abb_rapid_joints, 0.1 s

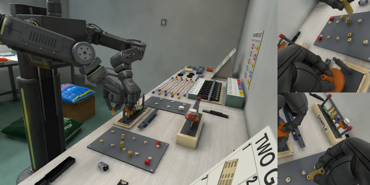R joints 112 58 -125 115 -106 37 -148, 515 -191 121, 0 0 -100, 84 55 0, 5, tips 13 30 105, 20 49 105, 6 47 106, -8 34 51, -18 34 46. L joints 77 20 -92 104 44 -67 64, 503 -55 73, 0 -2 -100, -89 46 -1, 5, tips 14 -30 105, 21 -49 105, 6 -46 106, -8 -35 49, -18 -34 45. Torso joints 660. Base. Camera 829 -677 377, -39 86 -33, 90 43 6
T_ROB_R: MoveAbsJ [111.7,57.5,-124.5,114.7,-105.9,37.1,-147.9], vmax, fine, tool0;
T_ROB_R: g_MoveTo 4.9;
T_ROB_R: Set_thumb [12.7,30.2,104.7];
T_ROB_R: Set_index [20.2,48.6,105.0];
T_ROB_R: Set_middle [5.8,46.9,105.8];
T_ROB_R: Set_ring [-8.0,34.5,51.1];
T_ROB_R: Set_little [-18.0,33.9,46.3];
T_ROB_L: MoveAbsJ [77.0,20.5,-91.6,103.7,43.5,-67.0,64.2], vmax, fine, tool0;
T_ROB_L: g_MoveTo 5.4;
T_ROB_L: Set_thumb [14.0,-29.7,105.4];
T_ROB_L: Set_index [20.6,-49.1,105.5];
T_ROB_L: Set_middle [5.7,-46.3,105.9];
T_ROB_L: Set_ring [-8.3,-35.2,49.4];
T_ROB_L: Set_little [-18.3,-34.1,45.5];
Set_torso [659.7];
Set_base [0.0,0.0,0.0];

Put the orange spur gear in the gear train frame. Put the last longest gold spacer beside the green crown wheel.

T_ROB_R: g_MoveTo 0.0;
T_ROB_R: Set_thumb [13.8,35.5,102.7];
T_ROB_R: Set_index [19.6,45.6,104.0];
T_ROB_R: Set_middle [5.5,45.3,104.7];
T_ROB_R: Set_ring [-8.1,34.5,51.0];
T_ROB_R: Set_little [-17.8,34.0,46.3];
T_ROB_L: MoveAbsJ [76.8,20.3,-91.7,103.5,43.3,-66.9,64.3], vmax, fine, tool0;
T_ROB_L: g_MoveTo 0.0;
T_ROB_L: Set_thumb [14.0,-34.7,103.4];
T_ROB_L: Set_index [19.7,-45.3,104.3];
T_ROB_L: Set_middle [5.7,-44.3,104.9];
T_ROB_L: Set_ring [-8.4,-35.4,49.9];
T_ROB_L: Set_little [-17.9,-33.9,45.9];
Set_base [0.0,-0.1,0.0];
